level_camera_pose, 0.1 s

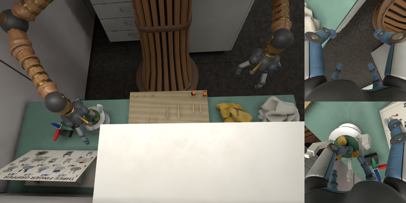R -463 989 263, -1 100 0, -98 -1 -22, 27, tips 0 -23 178, 122 0 174, 1 23 178, -124 0 173. L 456 1016 515, 0 100 0, -100 0 2, 150, tips 0 85 179, 85 0 179, 0 -84 179, -84 0 179. Base. Camera 1125, -10 94 34, 99 10 0
R384747316499600500402499478027t500500500i500500500m500500500r500500500 L614754379500600500400500502150t500500500i500500500m500500500r500500500 B500500500

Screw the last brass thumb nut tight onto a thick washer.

R384747316500600500420500440029t500499501i513500492m500501500r487500492
